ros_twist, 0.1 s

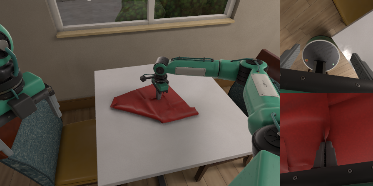R 528 -559 773, 1 0 -100, 79 -61 1, 2. L 567 17 1112, 0 0 -100, 0 -100 0, 110. Camera 242 79 1428, 40 -62 -67, -84 -54 0

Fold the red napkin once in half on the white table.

right_twist: {linear: {x: -0.006, y: 0.006, z: 0.020}, angular: {x: 0.00, y: 0.00, z: 0.00}}
right_gripper: {position: 0.000}
left_twist: {linear: {x: 0.000, y: 0.000, z: 0.000}, angular: {x: 0.00, y: 0.00, z: 0.00}}
left_gripper: {position: 0.110}
